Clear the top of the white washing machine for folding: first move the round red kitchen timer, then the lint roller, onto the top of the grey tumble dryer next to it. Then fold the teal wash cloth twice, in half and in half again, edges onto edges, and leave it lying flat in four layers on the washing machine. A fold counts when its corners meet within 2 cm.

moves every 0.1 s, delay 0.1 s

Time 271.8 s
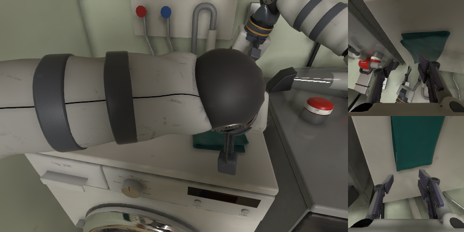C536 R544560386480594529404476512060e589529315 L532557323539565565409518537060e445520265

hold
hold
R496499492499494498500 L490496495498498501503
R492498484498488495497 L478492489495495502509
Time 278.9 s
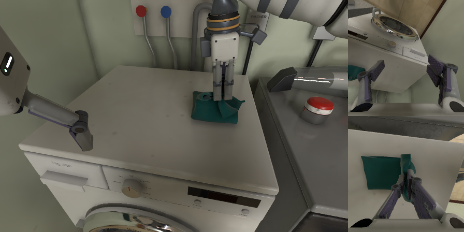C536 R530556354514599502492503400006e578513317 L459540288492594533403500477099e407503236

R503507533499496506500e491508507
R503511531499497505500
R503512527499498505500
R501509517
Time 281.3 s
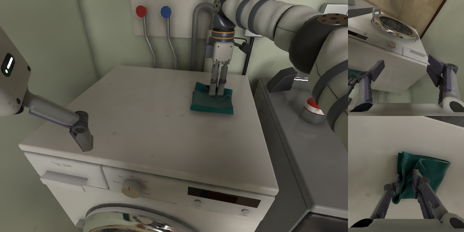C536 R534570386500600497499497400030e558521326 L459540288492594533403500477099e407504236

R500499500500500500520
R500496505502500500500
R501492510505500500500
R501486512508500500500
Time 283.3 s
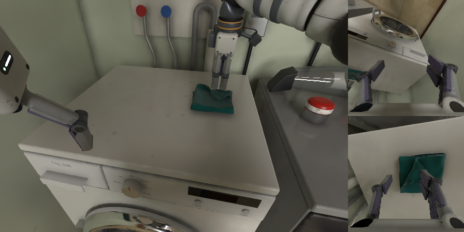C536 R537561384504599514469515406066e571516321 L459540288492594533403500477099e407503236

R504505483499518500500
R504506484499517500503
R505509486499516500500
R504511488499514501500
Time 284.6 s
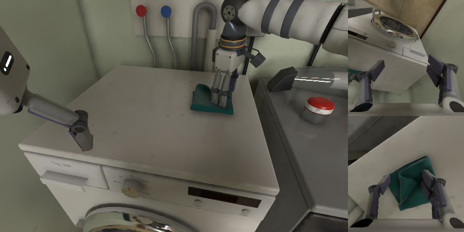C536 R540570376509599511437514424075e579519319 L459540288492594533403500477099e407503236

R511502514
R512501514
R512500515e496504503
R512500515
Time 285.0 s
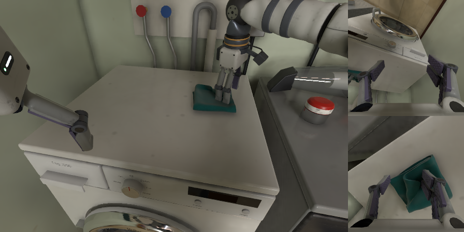C536 R545570381509599510436513424075e578519319 L459540288492594533403500477099e407503236

R512500515
R511500513
R507500508
R503500504
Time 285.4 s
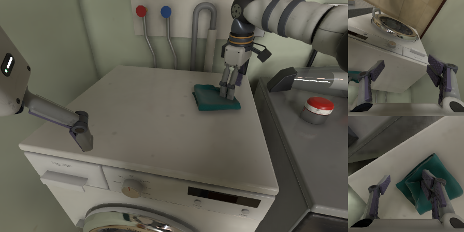C536 R549570387509599510436513424075e575520321 L459540288492594533403500477099e407504236

hold
hold
hold
hold
hold
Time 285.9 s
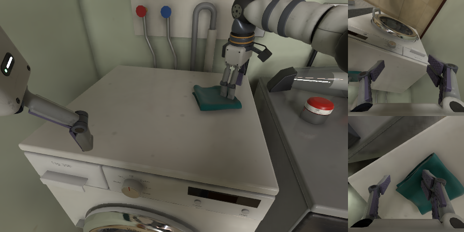C536 R549570387509599511436514424075e575520321 L459540288492594533403500477099e407504236

R498490501501502501496
R494480502502505502487
R487479505503509504500
R481486508504513505479
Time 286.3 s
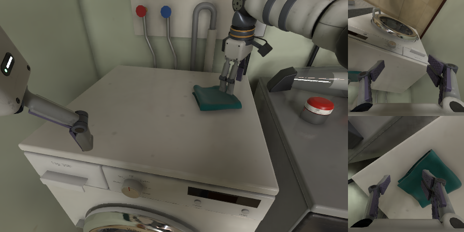C536 R548565388507599512433514427075e574519321 L459540288492594533403500477099e407503236

R477494511505515506500
R476499513506516506488
R476500513506516507500
R476501513506515507492
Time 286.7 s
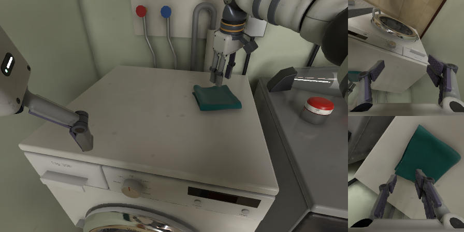C536 R539563392502598518418512445046e568517322 L459540288492594533403500477099e407503236

R476501513506515507500
R475501514506515507492
R475501513506516507500e486504505
R476502513505516507494
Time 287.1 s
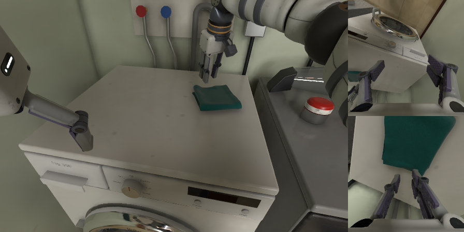C536 R529563398498597526407507465029e562517324 L459540288492594533403500477099e407503236

R478502512505514506500
R481500511505512505500
R486500508504509504500
R491500505503506503500
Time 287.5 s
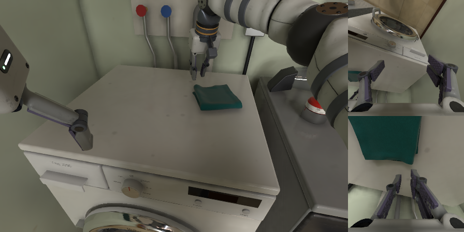C536 R520563402496595532401501484023e556518325 L459540288492594533403500477099e407503236

R496501503
R498500501501500500497
R500500500500500500500
hold
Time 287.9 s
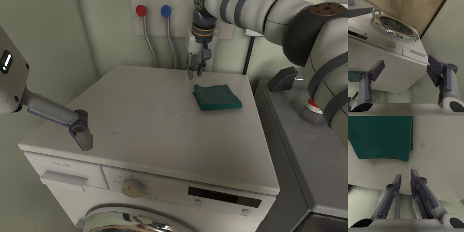C536 R518563403496594534401500487023e554518325 L459540288492594533403500477099e407503236

hold
hold
hold
R506506502496499499500
R511512503493499499500
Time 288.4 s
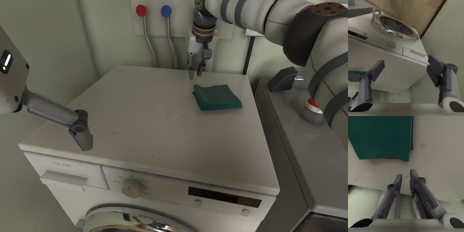C536 R519563403496594534401500488020e554518325 L459540288492594533403500477099e407503236

R509518501
R505520499498500499500
R503516494
R500509490
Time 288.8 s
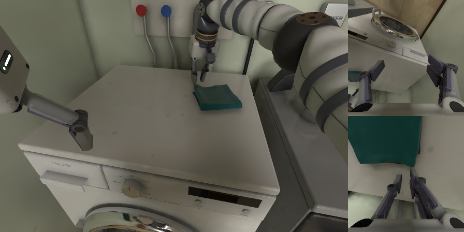C536 R522570404496596528401500487020e551521326 L459540288492594533403500477099e407503236

R500503487
R500501487
R500500491
hold
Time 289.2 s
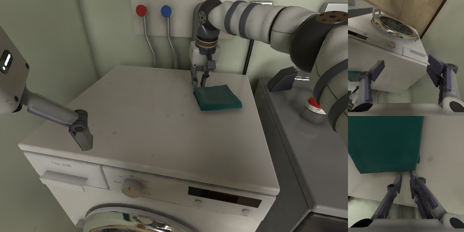C536 R522572399497596528401501487020e559520325 L459540288492594533403500477099e407503236

hold
hold
R499499506499500501500
R498497512
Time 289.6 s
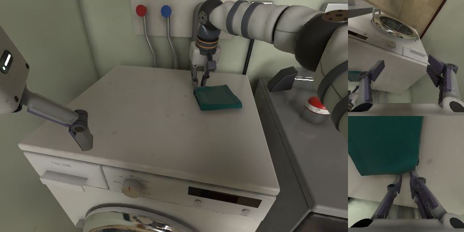C536 R522572398497596528401501487020e560520325 L459540288492594533403500477099e407503236

R497490512501500501500
R496483509503500500500
R496478505504500500500
R495479502504500500500
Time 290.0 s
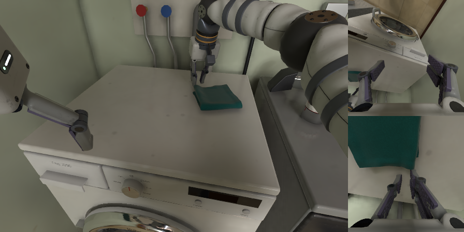C536 R521570402496596528401499487020e553520326 L459540288492594533403500477099e407503236

R497487501
hold
hold
hold
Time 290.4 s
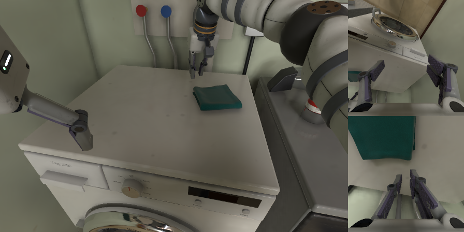C536 R520563403496595532401500487020e553517325 L459540288492594533403500477099e407503236

hold
R505500489497500500505e513500499
R510501477495500499511e526498497
R515500465492500499500e535497493
R518500457490500499516e538497491
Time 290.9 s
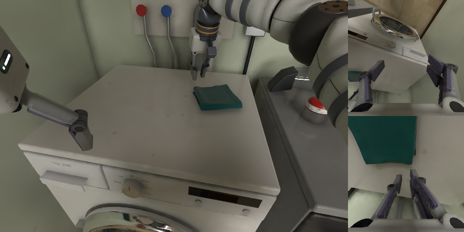C536 R522563399496596529401500487022e558517324 L459540288492594533403500477099e407503236

R520502452488500499500e537499490
R519501453488500499505e534500488
R517504456489500498500e528504490
R515505462491500498500
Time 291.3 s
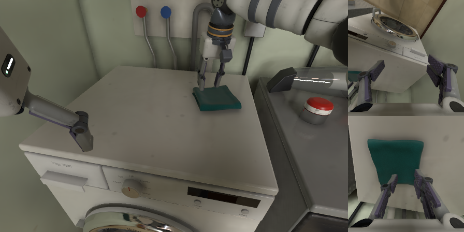C536 R528564383497598518401500487041e573517321 L459541288492594533403500477099e407504237

R510510471493500499500
R506514480
R503516489
R501514495
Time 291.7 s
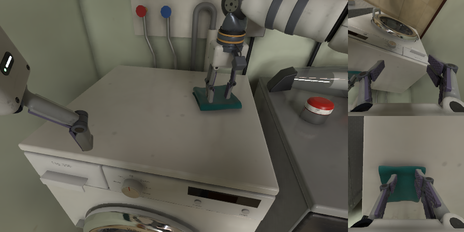C536 R533567369499600508401500487043e582519317 L459540288492594533403500477099e407503236

R500508496
R500503494
R501500493
R501500493
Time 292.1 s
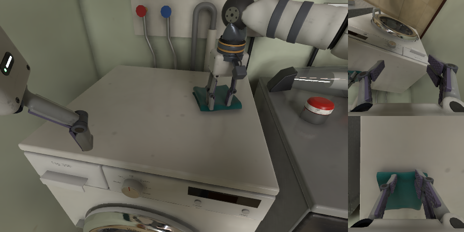C536 R533571367499600507401500487043e584521317 L459540288492594533403500477099e407503236

R501501495
hold
hold
hold
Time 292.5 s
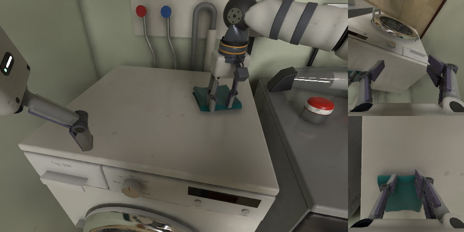C536 R534571364499600507401500487043e585521316 L459540288492594533403500477099e407503236

R499495505501501500500
R499491509503501500500
R498494512
R498501513
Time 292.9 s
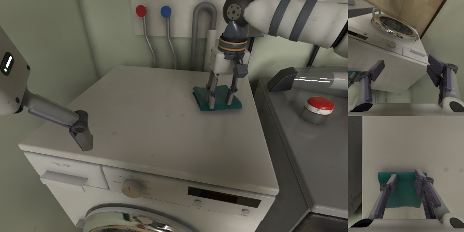C536 R534569367499600509401500488043e584520316 L459540288492594533403500477099e407503236

R499507509
R500509502
R501506497
R501502494
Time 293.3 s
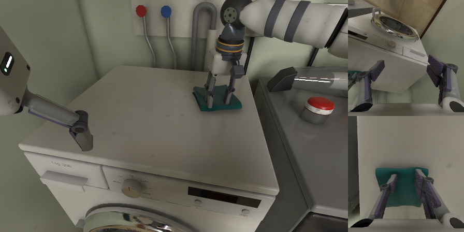C536 R533571369499600510401500488043e582520317 L459540288492594533403500477099e407503236

R501500493
R501501493
R501501495
hold
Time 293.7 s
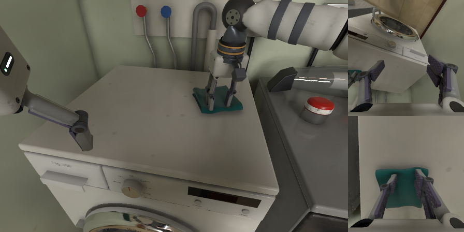C536 R534572367499599510401500488043e584521316 L459540288492594533403500477099e407503236

hold
hold
R498493502
R496486506499499499496
R488487512498499497500
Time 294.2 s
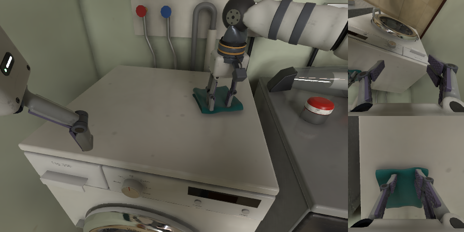C536 R533571367499600510401500488043e584520316 L459540288492594533403500477099e407503236

R480493516497499495493e463491515
R474499519496499493500
R473501519496499493500
R477505516497499494500
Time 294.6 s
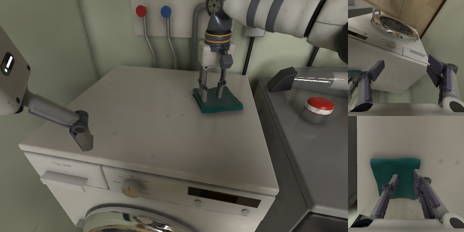C536 R526567373505600505401506486036e570516322 L459540288492594533403500477099e407503236

R483509512498499496500
R490513507500500498500
R496514503501500499500
R499509501
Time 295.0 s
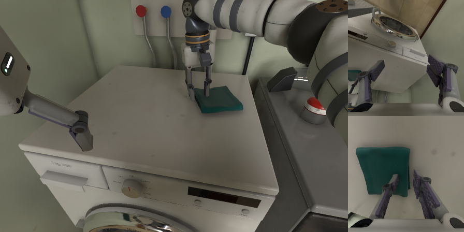C536 R519570378511599500402511485036e555517325 L459540288492594533403500477099e407503236

R500504500
hold
hold
hold
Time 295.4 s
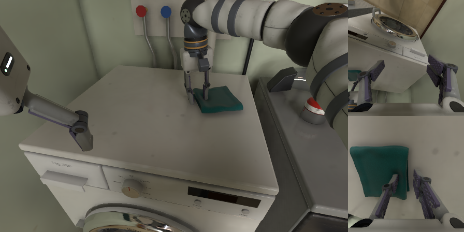C536 R519573378512599501402512485036e555518325 L459540288492594533403500477099e407503236

R500500501500500500491
hold
R500501500
hold
hold
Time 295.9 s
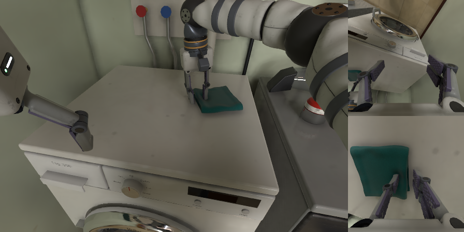C536 R519573378512599501402512485028e555518325 L459540288492594533403500477099e407503236

R500500500
R501500500500500500491
R503500501
R504501501500500500491
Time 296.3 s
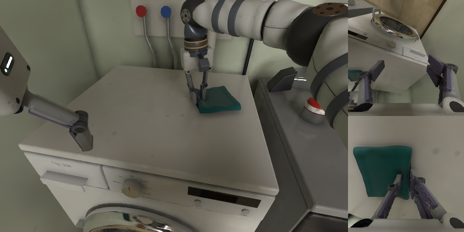C536 R519573378512599501402512485018e555518325 L459540288492594533403500477099e407503236

R505501501
R505500500500500500495
R506500501500500500495
R504501501
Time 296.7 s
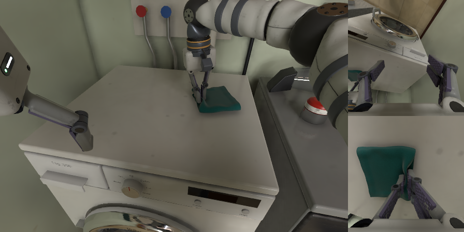C536 R521573378512599501402512485006e557518325 L459540288492594533403500477099e407503236

hold
R501501500
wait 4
R500495500
R500489499
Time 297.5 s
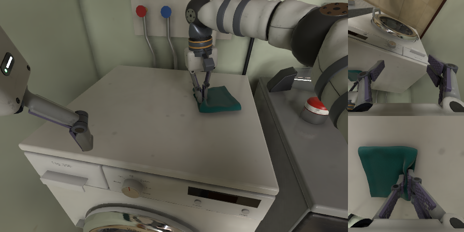C536 R522573378512599501402512485006e557518325 L459540288492594533403500477099e407503236

R501488496
R501491494
R501495493
R501498492
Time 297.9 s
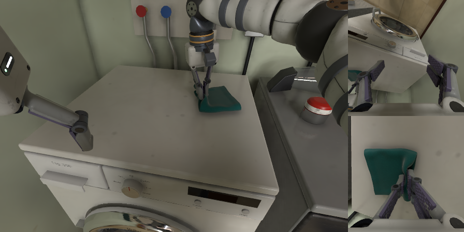C536 R522569377512599502402512485006e558516324 L459540288492594533403500477099e407503236

hold
hold
hold
hold
